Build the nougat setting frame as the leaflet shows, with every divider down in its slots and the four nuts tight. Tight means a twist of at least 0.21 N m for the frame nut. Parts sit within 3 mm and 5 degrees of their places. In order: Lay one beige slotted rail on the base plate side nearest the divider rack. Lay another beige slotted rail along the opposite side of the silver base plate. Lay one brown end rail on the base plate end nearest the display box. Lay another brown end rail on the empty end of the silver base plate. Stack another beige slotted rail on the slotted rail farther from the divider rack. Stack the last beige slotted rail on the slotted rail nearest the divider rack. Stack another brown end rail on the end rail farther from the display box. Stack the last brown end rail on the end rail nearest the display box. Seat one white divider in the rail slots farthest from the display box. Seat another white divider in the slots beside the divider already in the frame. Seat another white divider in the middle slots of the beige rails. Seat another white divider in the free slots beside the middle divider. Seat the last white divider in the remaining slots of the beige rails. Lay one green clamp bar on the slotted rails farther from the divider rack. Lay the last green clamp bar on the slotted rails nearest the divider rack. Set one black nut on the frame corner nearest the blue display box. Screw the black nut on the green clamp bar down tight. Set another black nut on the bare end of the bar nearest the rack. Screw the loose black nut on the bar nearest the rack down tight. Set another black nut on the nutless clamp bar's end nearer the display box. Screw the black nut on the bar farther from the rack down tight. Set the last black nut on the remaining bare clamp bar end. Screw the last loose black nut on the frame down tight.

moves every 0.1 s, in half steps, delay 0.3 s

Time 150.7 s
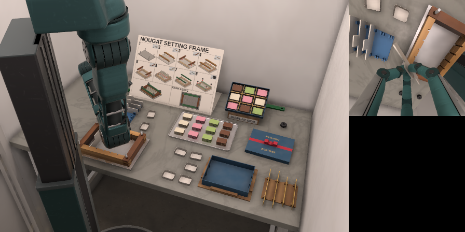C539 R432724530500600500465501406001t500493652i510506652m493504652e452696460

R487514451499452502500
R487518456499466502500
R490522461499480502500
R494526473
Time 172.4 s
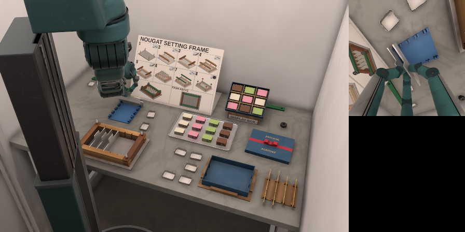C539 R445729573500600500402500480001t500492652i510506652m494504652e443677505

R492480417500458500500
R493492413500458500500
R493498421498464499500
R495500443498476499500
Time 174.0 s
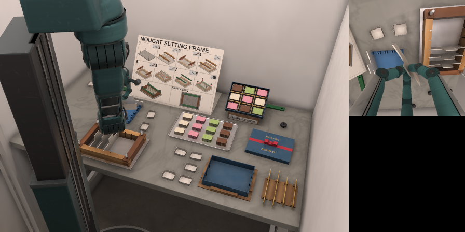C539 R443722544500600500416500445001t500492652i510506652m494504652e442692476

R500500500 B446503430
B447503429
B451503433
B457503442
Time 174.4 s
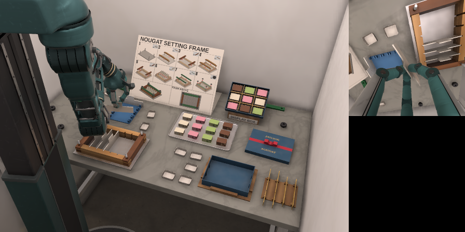C539 R439722540500600500407500463001t500492652i510506652m494504652e426692474

B465502454
B475501469
R504502501 B487501485
R504502501 B500500496
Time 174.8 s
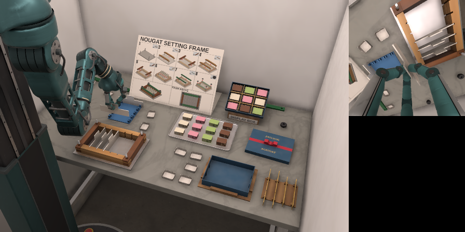C539 R436722537501600500402500480001t500492652i510506652m494504652e412692475

R504500499 B513500500
B524500499
B535500497
B544500496
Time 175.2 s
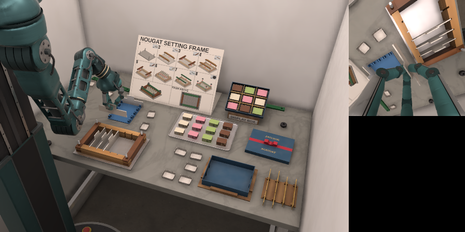C539 R436722537501600499402501483001t500492652i510506652m494504652e411692475

B553500496
B559500496
B564500496
B566500496
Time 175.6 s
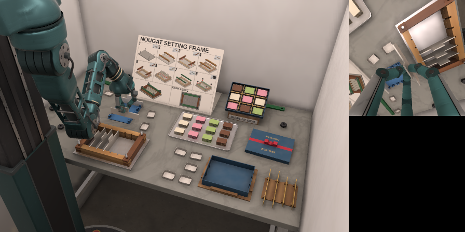C539 R454722530501600499401501483001t500492652i510506652m494504652e428692468

B566500497
B564500497
B559500497
B553500497
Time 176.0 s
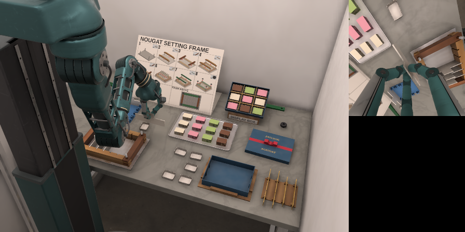C539 R482722520500600500401500484001t500492652i510506652m494504652e455692458

B545500498
B536500498
B525500499
B514500500
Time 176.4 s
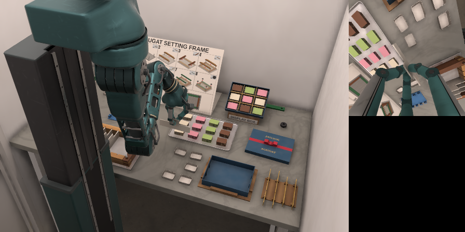C539 R505722511500600500401500485001t500492652i510506652m494504652e477692450

B505500503
B502500509
B504500517
B508500526
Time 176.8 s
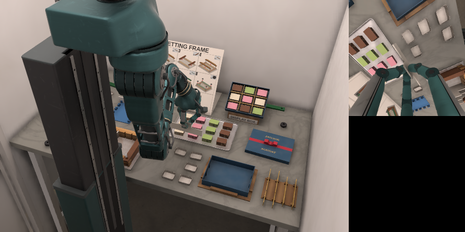C539 R512722508500600500401500485001t500492652i510506652m494504652e483692447

B511500534
B513501541
R500500500 B516501548
R496500502500498500500 B518501554
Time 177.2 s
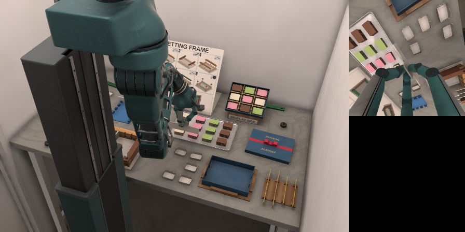C539 R508722511500600500402500478001t500492652i510506652m494504652e485692448

B520501560
B522501565
B524502570
B525502575
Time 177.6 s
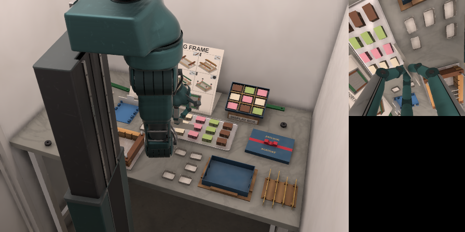C539 R501722516500600500407500462001t500492652i510506652m494504652e489692449

B526502578
B527502579
B527502581
B527502583
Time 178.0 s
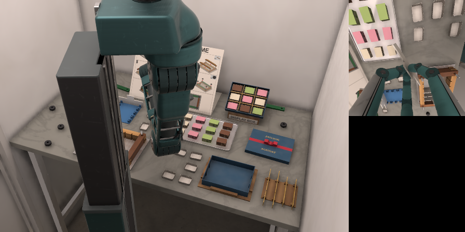C539 R491722520500600500418500442001t500492652i510506652m494504652e494692452

B527502583
B527502582
B527502579
B526502577
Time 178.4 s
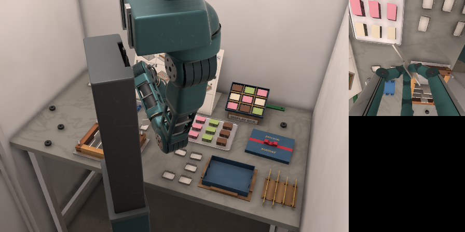C539 R479722522500600500435500424001t500492652i510506652m494504652e498692457

B525502574
B523502570
B521502564
B519502558
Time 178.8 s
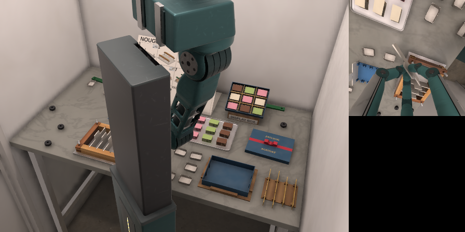C539 R468722521500600500455500411001t500492652i510506652m494504652e502692462

B517501551
B515501544
B513501538
B510501531
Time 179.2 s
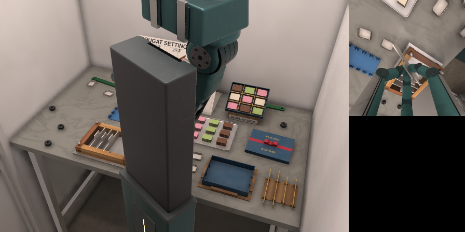C539 R460722518501600500471500404001t500492652i510506652m494504652e503692467

B507501522
R500500500 B504501514
R502500499 B502501507
hold
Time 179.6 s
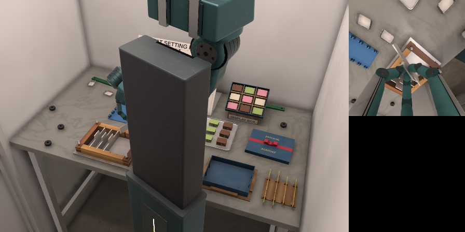C539 R456722517500600500480500402001t500492652i510506652m494504652e504692469

B501501503
B501501505
B502501506
B502501507
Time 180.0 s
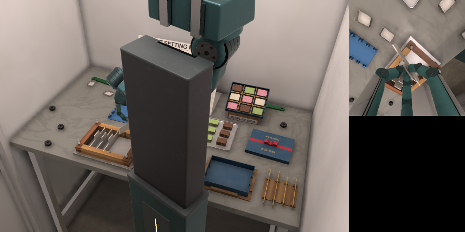C539 R455722516500600500482500402001t500492652i510506652m494504652e504692469

B503501508
B503501510
B503501511
B504501511
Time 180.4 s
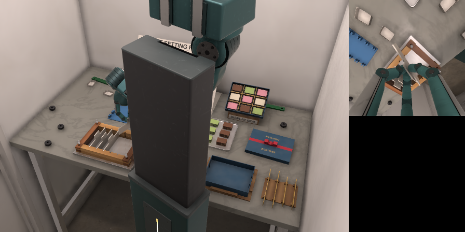C539 R454722516500600500484500401001t500492652i510506652m494504652e504692470

B504501512
B505501513
B505501515
B505501515
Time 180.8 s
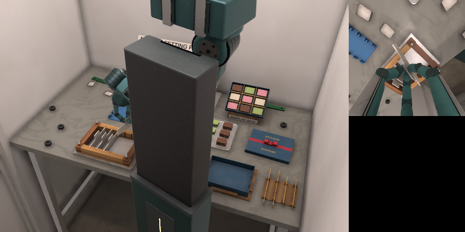C539 R453722515500600500487500401001t500492652i510506652m494504652e504692471

B505501515
B506501516
B506501517
B506501517
